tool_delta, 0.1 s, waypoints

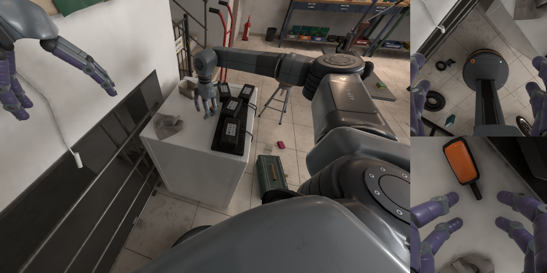R 1 534 619, 1 100 -1, 51 -1 -86, 54, tips 22 -37 176, 22 36 176, -22 35 176, -22 -35 176. L -316 205 292, 0 100 0, 88 0 47, 151, tips 22 88 176, 22 -88 176, -22 -88 176, -22 88 176. Head -28 50. Camera 1421, 0 77 64, 100 0 0

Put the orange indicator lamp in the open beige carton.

R502499496500500501501t500499500i500501500m500502500r500498500 L500500500
